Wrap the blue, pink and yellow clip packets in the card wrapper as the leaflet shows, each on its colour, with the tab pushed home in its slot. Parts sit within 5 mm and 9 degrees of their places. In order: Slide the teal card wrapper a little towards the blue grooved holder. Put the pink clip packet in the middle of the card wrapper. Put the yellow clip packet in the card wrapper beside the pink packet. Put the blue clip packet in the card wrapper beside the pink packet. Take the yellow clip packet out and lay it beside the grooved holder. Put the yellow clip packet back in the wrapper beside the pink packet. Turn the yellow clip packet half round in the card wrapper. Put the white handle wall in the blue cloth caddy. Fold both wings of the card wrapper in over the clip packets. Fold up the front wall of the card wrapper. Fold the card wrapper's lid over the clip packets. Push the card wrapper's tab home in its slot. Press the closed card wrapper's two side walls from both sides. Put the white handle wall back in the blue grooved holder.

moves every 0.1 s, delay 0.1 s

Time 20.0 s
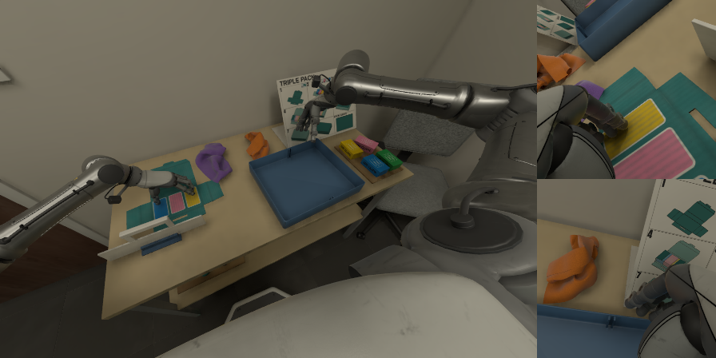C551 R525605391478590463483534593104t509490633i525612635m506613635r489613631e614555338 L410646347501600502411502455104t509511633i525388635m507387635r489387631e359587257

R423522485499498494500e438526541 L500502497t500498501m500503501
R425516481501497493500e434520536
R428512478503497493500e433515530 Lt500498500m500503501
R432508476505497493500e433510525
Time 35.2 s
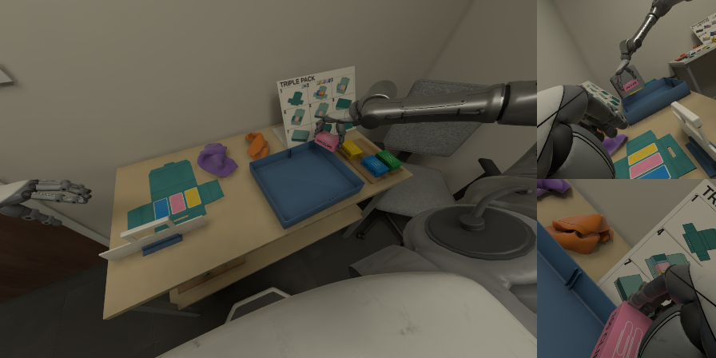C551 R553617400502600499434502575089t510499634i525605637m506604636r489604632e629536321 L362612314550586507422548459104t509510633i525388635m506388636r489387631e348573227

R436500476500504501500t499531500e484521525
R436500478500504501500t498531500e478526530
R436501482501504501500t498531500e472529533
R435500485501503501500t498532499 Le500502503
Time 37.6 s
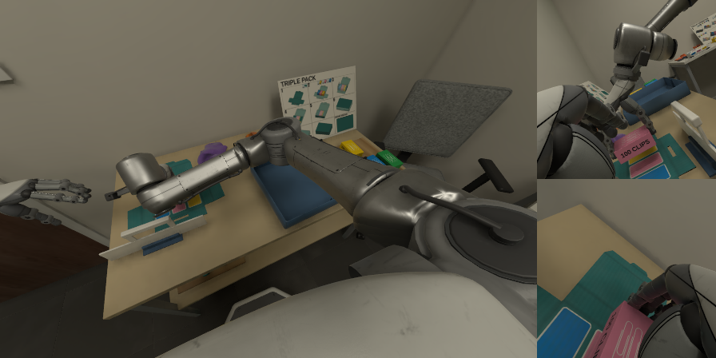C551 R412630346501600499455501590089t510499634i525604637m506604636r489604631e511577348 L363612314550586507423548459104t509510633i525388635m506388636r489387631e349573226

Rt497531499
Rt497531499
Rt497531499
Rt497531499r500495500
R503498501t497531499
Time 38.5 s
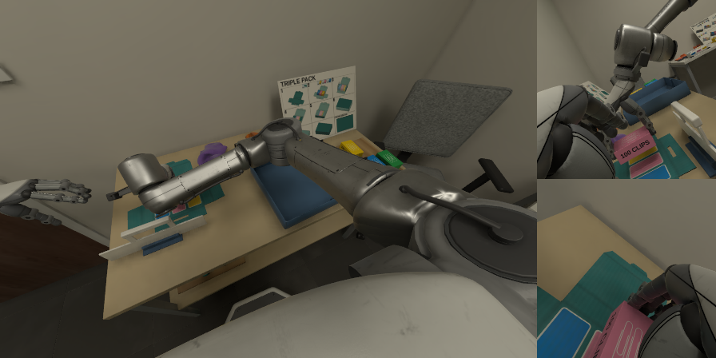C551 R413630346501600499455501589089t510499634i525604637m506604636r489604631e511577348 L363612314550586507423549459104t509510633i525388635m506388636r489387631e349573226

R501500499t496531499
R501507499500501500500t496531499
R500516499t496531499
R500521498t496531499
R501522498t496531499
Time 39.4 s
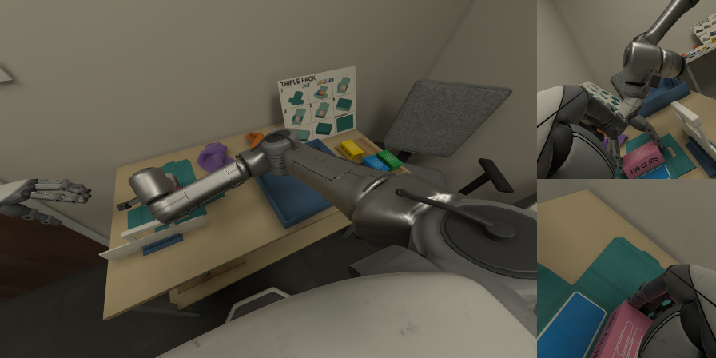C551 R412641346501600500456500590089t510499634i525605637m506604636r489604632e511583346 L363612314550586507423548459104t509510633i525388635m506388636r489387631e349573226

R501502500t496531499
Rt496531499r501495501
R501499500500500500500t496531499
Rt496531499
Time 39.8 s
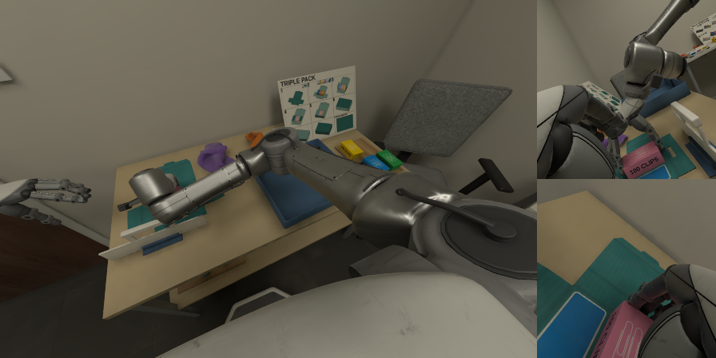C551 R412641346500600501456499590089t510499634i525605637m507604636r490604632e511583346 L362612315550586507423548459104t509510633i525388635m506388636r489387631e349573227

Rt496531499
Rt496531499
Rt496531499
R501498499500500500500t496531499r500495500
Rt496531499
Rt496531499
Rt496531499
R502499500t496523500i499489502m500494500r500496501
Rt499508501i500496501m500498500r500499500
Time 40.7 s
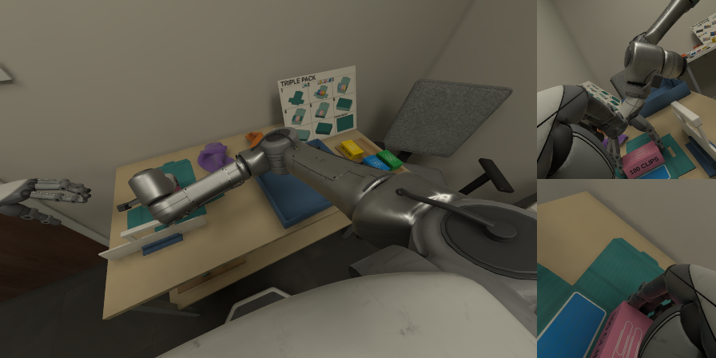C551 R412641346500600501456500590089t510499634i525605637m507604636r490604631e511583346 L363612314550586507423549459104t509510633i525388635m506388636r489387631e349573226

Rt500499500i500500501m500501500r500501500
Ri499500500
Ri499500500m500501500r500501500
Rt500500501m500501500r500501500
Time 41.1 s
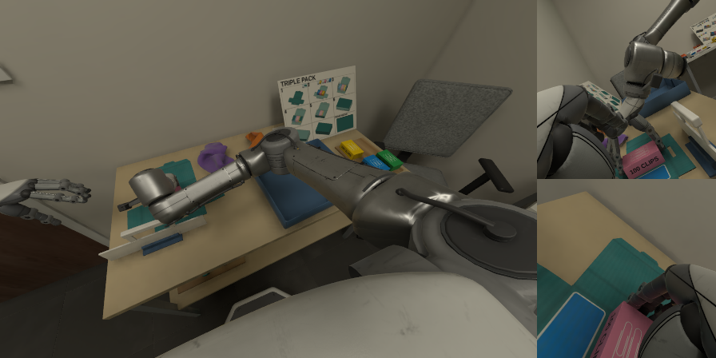C551 R412641346500600501456499590093t510497634i525607636m507605636r490605631e511583346 L363612314550586507423548459104t509510633i525388635m506388636r489387631e349573226

Rt500498500i500501500m500503500r500503500
Rt499494499i500502499m500506500r500507500
Rt499493498i500504499m500506500r499506500
Rt499496499i500504499m499504500r499504500
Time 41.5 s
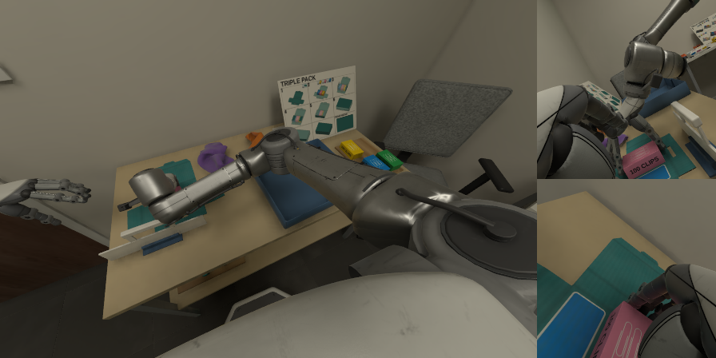C551 R412641346500600501456499590101t509492634i525609636m507610636r490611632e511583346 L363612314550586507423548459104t509510633i525388635m506388636r489387631e349573226

hold
hold
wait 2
R501497499
R501488499499500500500
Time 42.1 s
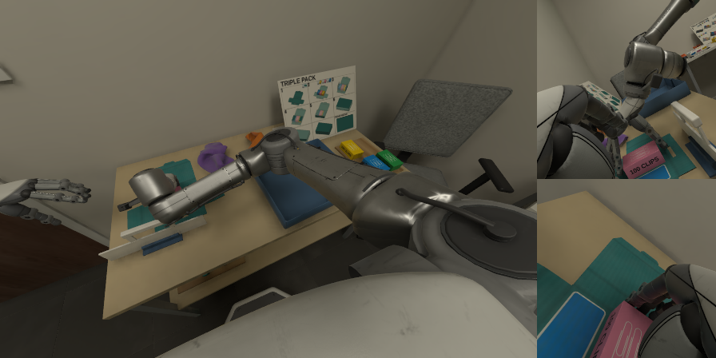C551 R412641346500600501456500590104t509490633i525612635m506613636r489613632e511583346 L363612314550586507423548459104t509510633i525388635m506388636r489387631e349573226

R503477500
R513465504
R525459508e519478517
R541460514e533477521 L502498500500500500500
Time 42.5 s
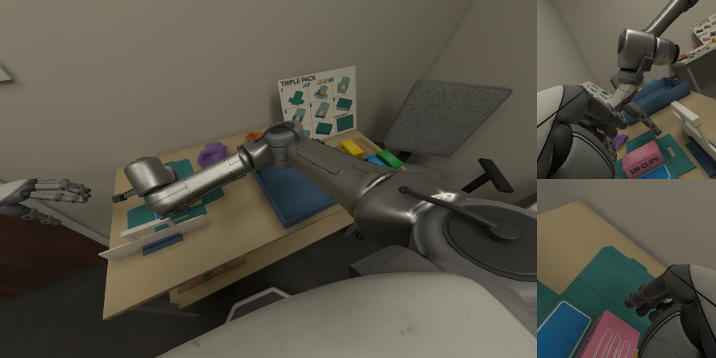C551 R419626348500600500456500590104t509490633i525612635m506613636r489613632e516576351 L363612314550586507423549459104t509510633i525388635m506388636r489387631e349573226

R553467518e546482521
R560479521499501499500e555490519
R564491523e560495514
R564497526e564496510 L501499499
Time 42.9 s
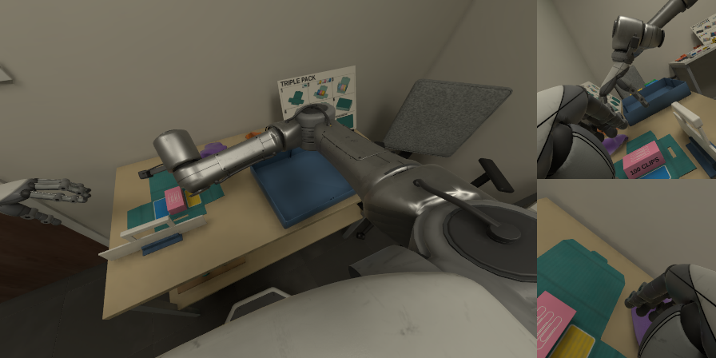C551 R444618357500600500457500590104t509490633i525612635m506613636r489613632e539571358 L363612315551586507423549459104t509510633i525388635m506388636r489387631e349573226

R563497528500501499500e565493505
R563499529500502499500e564493500
R562498531e564490496
R561499532e563489492
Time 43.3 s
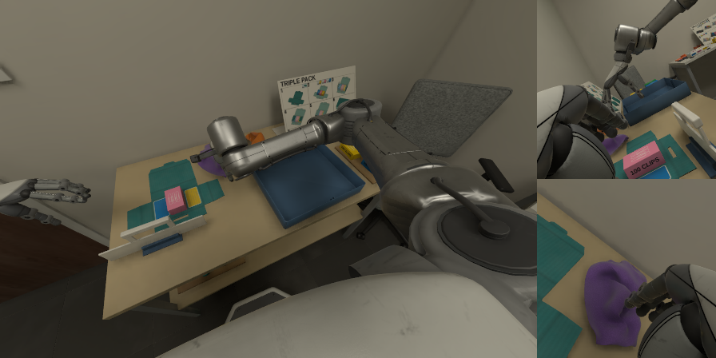C551 R467618369500600500458500591104t509490633i525612635m506613636r489613632e567568359 L362612314550586507423549459104t509510633i525388635m506388636r489387631e349573226

R560498533499501499500e560487488
R560498533e557485484
R560498532500502500500e555483481
R563498529e553482477
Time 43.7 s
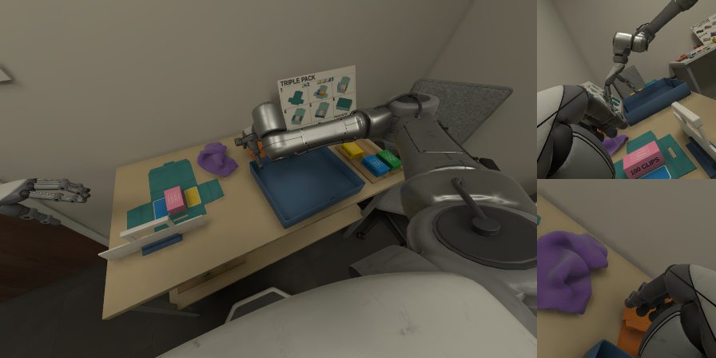C551 R495617384501600499460501592104t509490633i525612635m506613636r489613632e592561352 L362612314550586507423549459104t509510633i525388635m506388636r489387631e349573226

R565498524e553481472
R566498520500501500500e550480469
R567499516e545478468
R567498513500502500500e542476466
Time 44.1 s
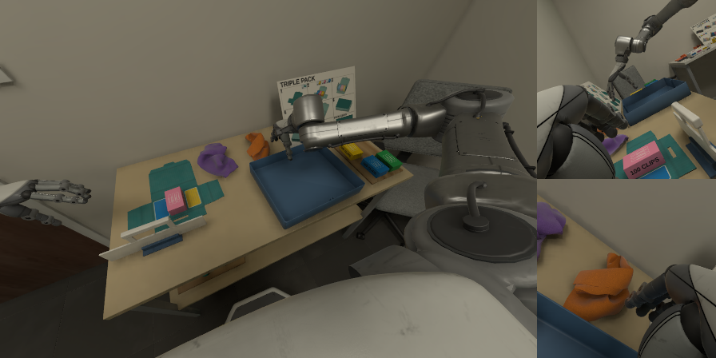C551 R522617393501600499461501592104t509490633i525612635m506613636r489613632e614553339 L362612314550586507423549459104t509510633i525388635m506388636r489387631e348573226

R567497510e539474463
R568498510e533473463
R567500510500501500500e526475466
R566498515
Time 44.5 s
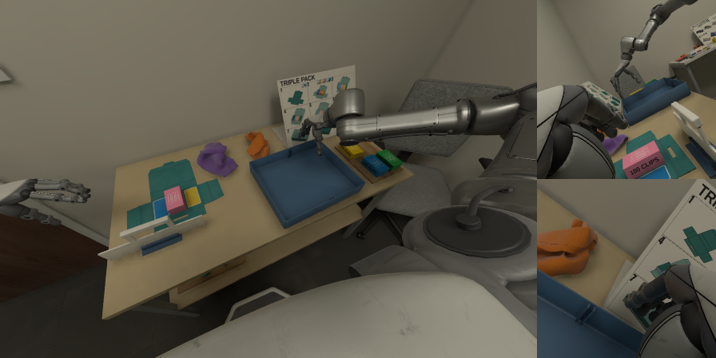C551 R547617397501600499462501592104t509490633i525612635m506613636r489613632e629541323 L362612315550586507423549459104t509510633i525388635m506388636r489387631e348573227

R565498519500502500500
R564499522
R564498523
R563497522501501499500
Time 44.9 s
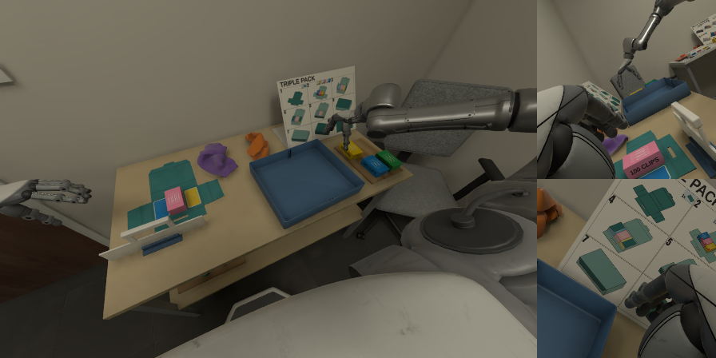C551 R575617406500600499463501593104t509490633i525612635m506613636r489613632e633534314 L362613315550586507423549459104t509510633i525388635m506388636r489387631e348574227

R558497520501502499500
R545498515
R532499510
R517499505
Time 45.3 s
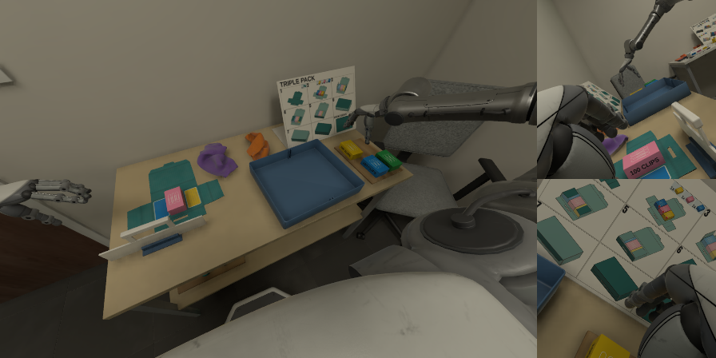C551 R595617413501600499465501594104t509490633i525612635m506613636r489613632e634532312 L362612315550586507423549459104t509510633i525388635m506388636r489387631e348574227

hold
hold
R499499499500500500500
hold
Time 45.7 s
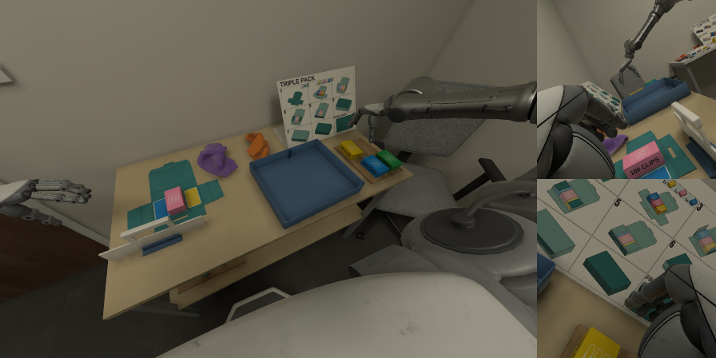C551 R596616413501600499465501594104t509490633i525612635m506613636r489613632e634532312 L362612315550586507423549459104t509510633i525388635m506388636r489387631e348574227

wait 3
R500499498
hold
R500499498
hold
hold
R499510500
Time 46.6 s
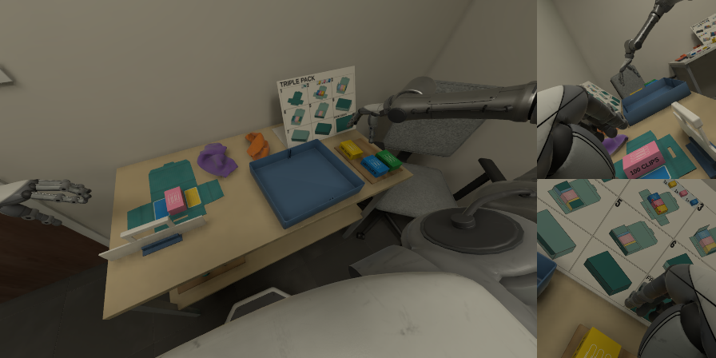C551 R596616413501600499465501594104t509490633i525612635m506613636r489613632e634532312 L362612315550586507423549459104t509510633i525388635m506388636r489387631e348574227

R498522502
R497533504
R498537505
R498535503e494520514
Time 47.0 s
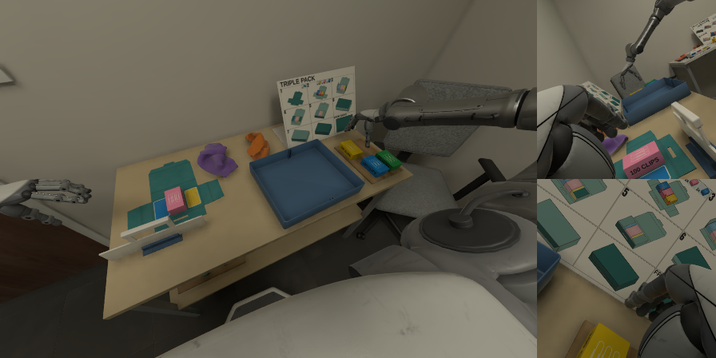C551 R594629415501600499465501594104t509490633i525612635m506613636r489613632e633539316 L362613315550586507423549459104t509510633i525388635m506388636r489387631e348574227

R499529501
R500522500
R501519499
R500510499
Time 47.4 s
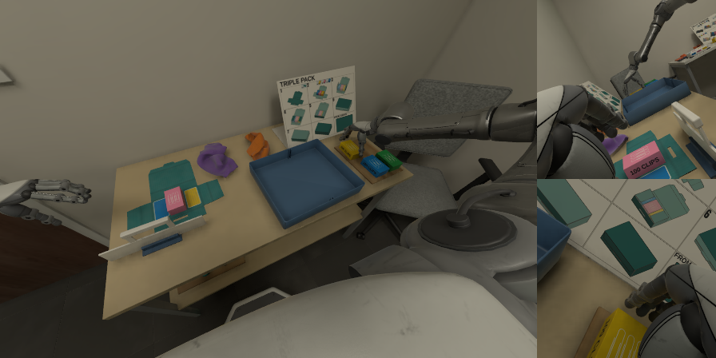C551 R594639415501600499465501594104t509490633i525612635m506613636r489613632e631545319 L362612314550586507423549459104t509510633i525388635m506388636r489387631e348574227

R500503499
hold
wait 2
Rt501504501i500498501m500498500r500498500
Rt501507501i500495501m500495500r500495500
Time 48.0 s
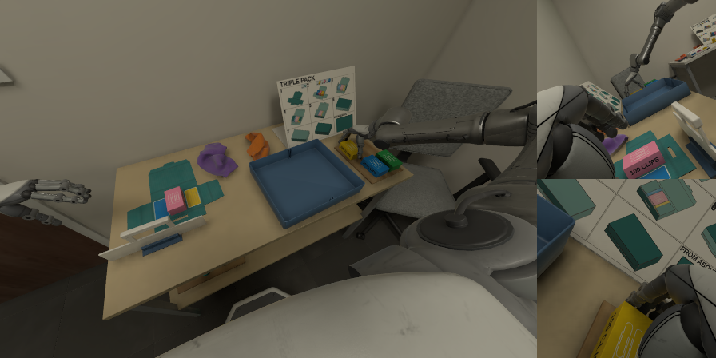C551 R594641416501600499465501594104t509490633i525612635m506613636r489613632e631545319 L362612315550586507423549459104t509510633i525388635m506388636r489387631e348574227

Ri500492501m500492500r500492500
Rt500499500i500491500m500490500r500490500
Rt500510502i499497501m500499500r500497500
Rt501525502i499494502m500499500
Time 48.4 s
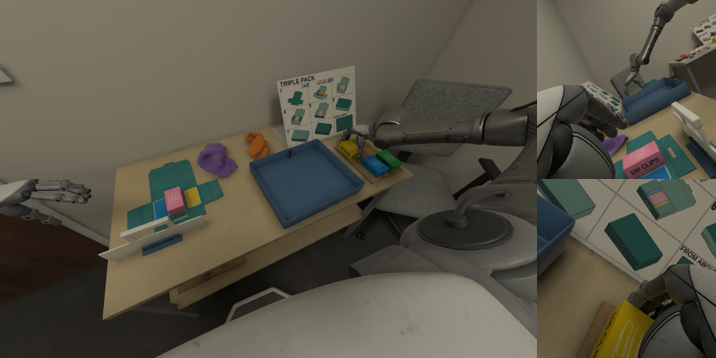C551 R594641416501600499465501594094t509493634i525603636m506603636r489603632e631545319 L362612315550586507423549459104t509510633i525388635m506388636r489387631e348574227

Rt501537501i499489503m500498501
Rt500531500i499483502m500494500r500494501
Rt500529499i499478502m500490500
Rt500529499
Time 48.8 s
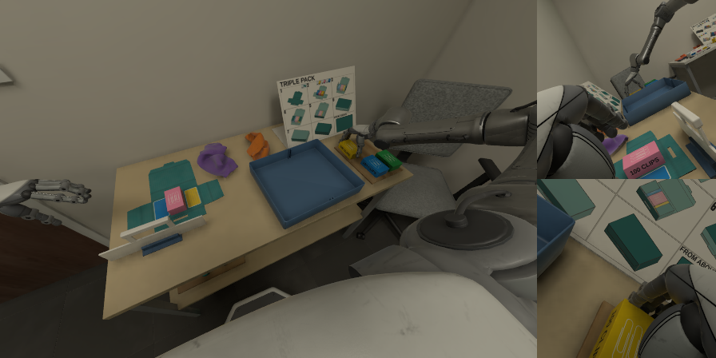C551 R594641416501600499465501594089t510501635i525606636m506606636r489605632e631545319 L362612315550586507423549459104t509510633i525388635m506388636r489387631e348574227

R500497499t500530499i499483502
R500486498t500531500
R500473499t500531500i499485502m500493500
R496458498t500531500
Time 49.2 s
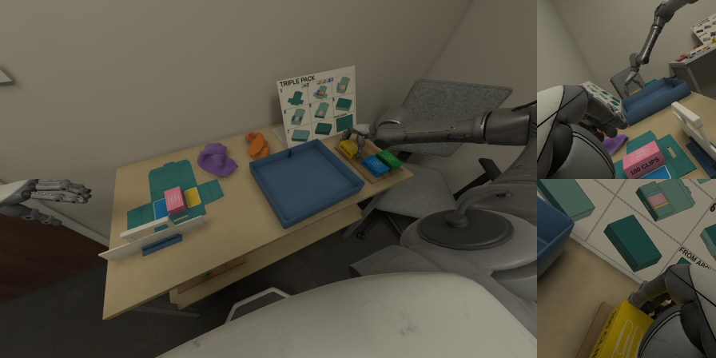C551 R594637415501600499465501594089t510500634i525604636m506604636r489604632e632542318 L362612314550586507423549459104t509510633i525388635m506388636r489387631e348574226

R488450495t500531500
R469456488t499531500
R451469481500499500500t499531500
R440484477500498500500t499531499
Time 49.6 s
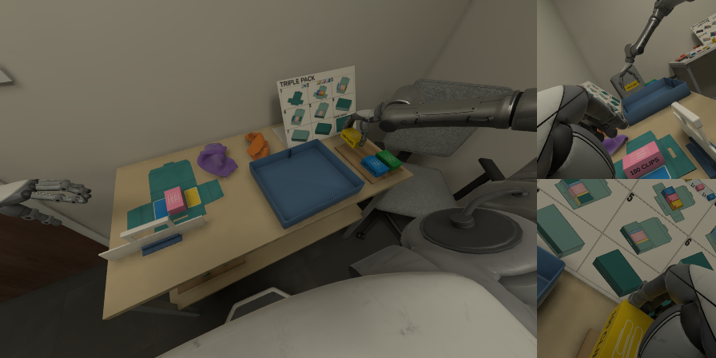C551 R585620413501600500465501594089t510500634i525604636m506604636r489604632e633535315 L362612315550586507423549459104t509510633i525388635m506388636r489387631e348574227

R436494475t499531499
R436500475499499500500t499531499e490513518
R436500475499498501500t499531499
R434500476t499530500
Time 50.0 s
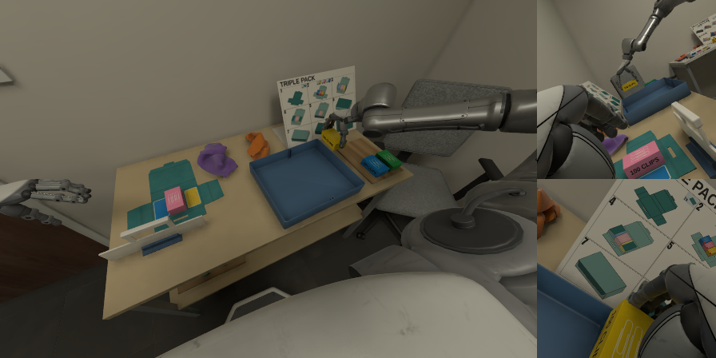C551 R559617403501600499463501593089t510500634i525604636m506604636r489604632e630539320 L362612315550586507423549459104t509510633i525388635m506388636r489387631e348573227

R433500478500498500500t499530500
R433500482500498500500t498530499
R433500485t498531499e465526539
R434500485500498501500t498531499e459525538
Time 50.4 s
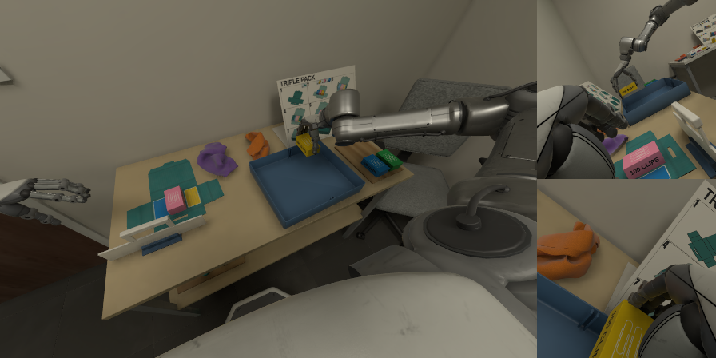C551 R530617394501600499461501592089t510500634i525604636m506604636r489604632e619550335 L362612315550586507423548459104t509510633i525388635m506388636r489387631e348573227

R434499483t498530499e455525536
R434499479500498500500t498530499e450523535
R435501476500498500500t498530499e446522532
R437500473t498530500e444520528
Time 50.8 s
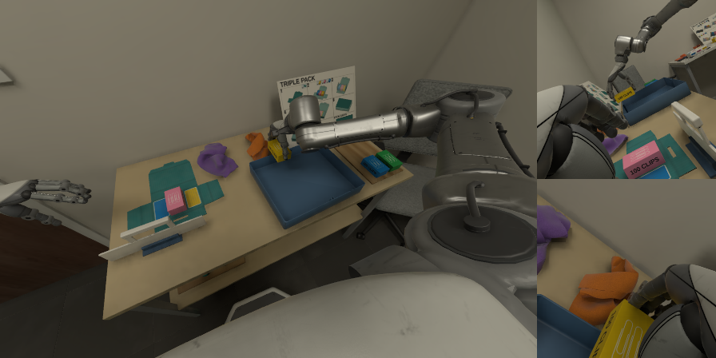C551 R499618385501600499459501591088t510500634i525604636m506604636r489604632e599560349 L362612314550586507423549459104t509510633i525388635m506388636r489387631e349573226

R439500470500498501500t498530500i500484502e442519523
R440501467t497530499e439518520
R440500466500498500500t497531499e435515517
R439499468t497531499e432513512
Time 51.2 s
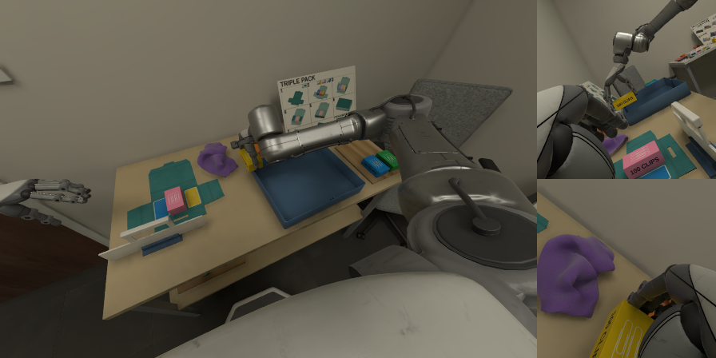C551 R472618372501600499457501590088t510500634i526604636m507604636r489604632e574566358 L362612314550586507423549459104t509510633i525388635m506388636r489387631e349573226

R437500470t497531499r500495500e430511507
R438505472500498501500t497530499e431511501
R439512474t497530499e434514496
R442518477t497530499r500494500e437516491
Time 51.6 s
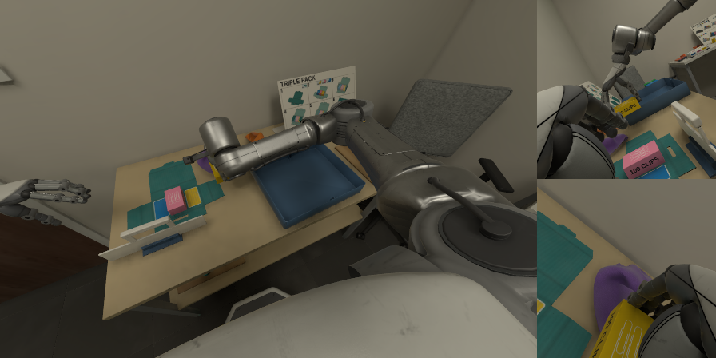C551 R449621362501600499455502589088t510500634i526604636m507604636r489604631e545572359 L362612314550586507423549459104t509510633i525388635m506388636r489387631e349573226

R447523479t497530499e443517486
R460520484501500501500t497531499r500493501e457514486
R474515489t497531499e471510489
R488508495t497531499
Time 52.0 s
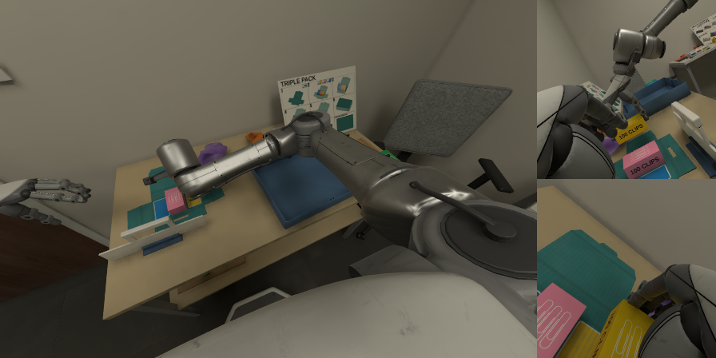C551 R429630354502600499455502589088t510500634i526604636m507604636r489604631e526577354 L363612314550586507423549459104t509510633i525388635m506388636r489387631e349573226

Rt497531499
R502499500t497531499r500494500
Rt497531499
Rt497531499
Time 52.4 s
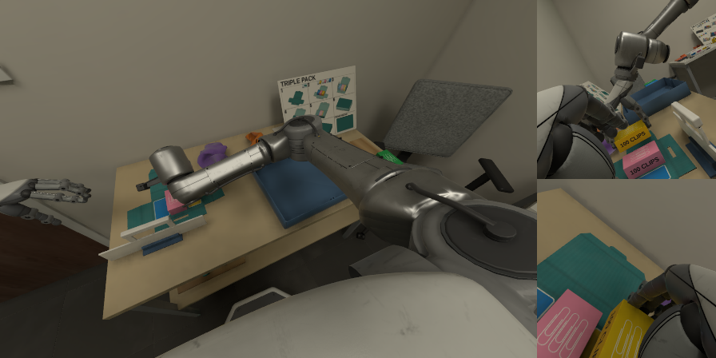C551 R426631353501600499455501589088t510500634i526604636m507604636r489604631e525578353 L363612314550586507423549459104t509510633i525388635m506388636r489387631e349573226

Rt497531499r500493501
Rt497530499
R502498501t497530499
Rt497531499
Rt497531499
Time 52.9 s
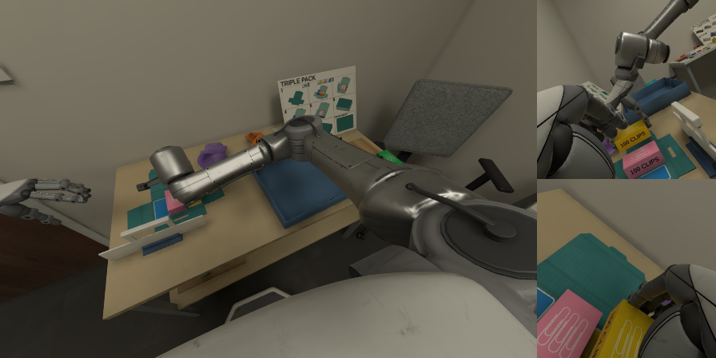C551 R426631354501600499455501589088t510500634i526604636m507604636r489604631e525578354 L363612314550586507423549459104t509510633i525388635m506388636r489387631e349573226

Rt496531499
Rt496531499
R502504499t496531499
R504513498t496531499
R503519497t496531499
R502521497t496531499
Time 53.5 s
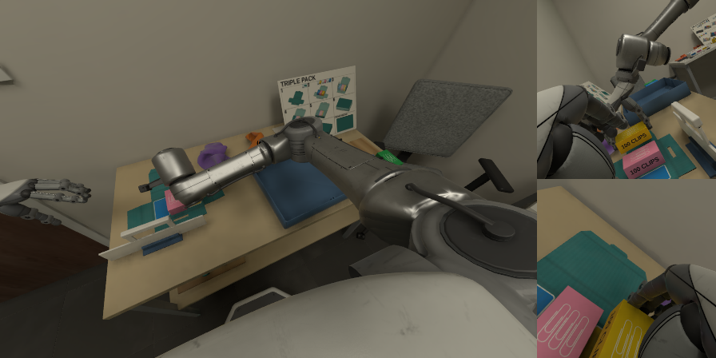C551 R427636353501600499455501589088t510500634i526604636m507604636r489604631e526581353 L363612314550586507423549459104t509510633i525388635m506388636r489387631e349573226

R500518498t496531499
R499513498t496531499
R499507498t496531499
Rt496531499
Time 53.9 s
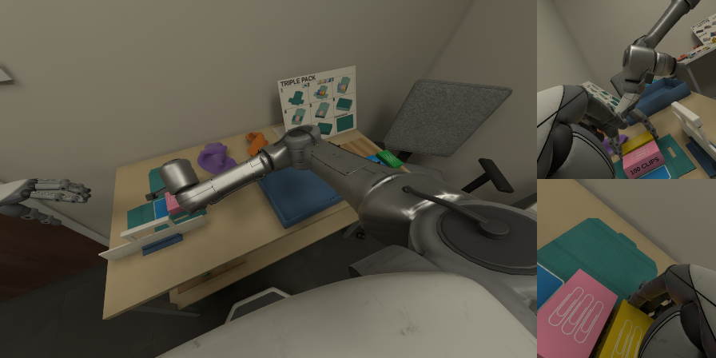C551 R426642353501600499455501589088t510500634i526604636m507604636r489604631e526585351 L363612314550586507423549459104t509510633i525388635m506388636r489387631e349573226

Rt496531499
R500501499t496531499
Rt496531499
R501499500500500500500t496531499
Rt496531499
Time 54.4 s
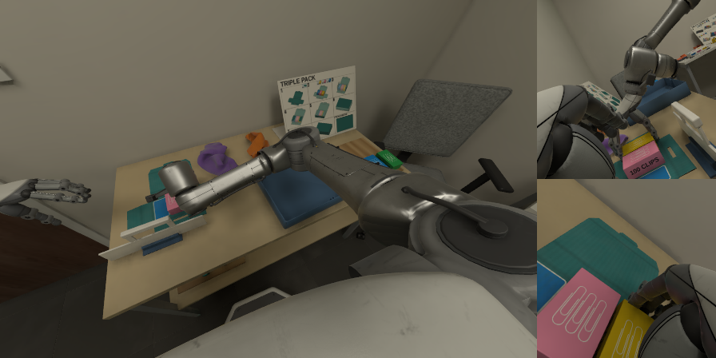C551 R426642353500600500455500590088t510500634i526604636m507604636r489604632e525585351 L362612315550586507423549459104t509510633i525388635m506388636r489387631e349573227

Rt496531499
Rt496531499
Rt497518500i499491501m500496500r500496500
Rt499503500i500498500m500499500r500499500
Rt500499500i500501500m500501500r500501500
hold
Ri500501501m500501500r500501500
Rt500500501m500502500r500502500
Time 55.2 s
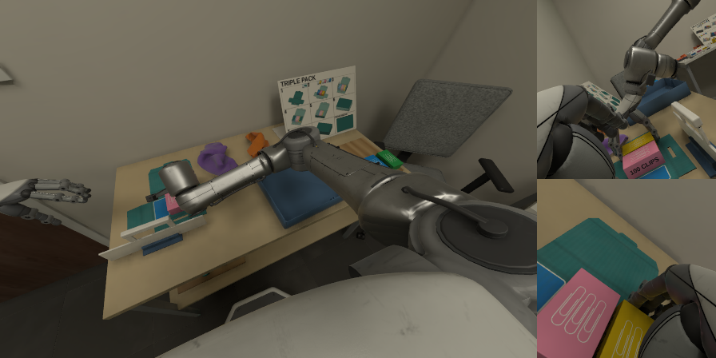C551 R426642353500600500455500589094t510497634i526607636m507605636r489605631e526585351 L363612314550586507423549459104t509510633i525388635m506388636r489387631e349573226

Rt500497500i500502500m500504500r500504500
Rt499494499i499502499m500506500r500507500
R502500499t499493498i499503499m500505500
Rt499496499i499503499
